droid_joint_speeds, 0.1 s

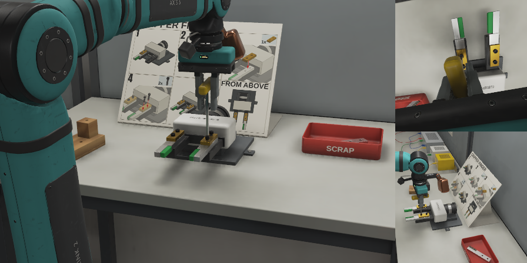R joints 11 -11 106 0 85 -11, 533 -93 157, 0 0 -100, 0 100 0, 17. Base. Camera -666 -395 536, 91 25 -34, 26 -97 -2

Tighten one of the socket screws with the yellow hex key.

[-0.01, 0.00, 0.00, -0.02, 0.00, -2.07, 1.00, 0.000, 0.000, 0.00]
